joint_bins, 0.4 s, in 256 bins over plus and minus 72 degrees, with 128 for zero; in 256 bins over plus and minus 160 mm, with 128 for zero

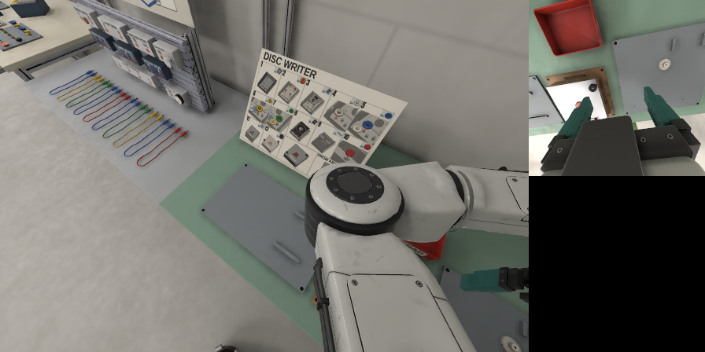R joints -41 72 85 110 -74 -101 -67, 723 -107 155, 0 0 -100, 0 -100 0, 93. Torso joints 507. Base. Head 36 59. Camera 497 235 545, 42 30 -86, 59 -81 0

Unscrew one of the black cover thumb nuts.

116 128 136 130 130 135 136 120 128 128 128 128 128 128
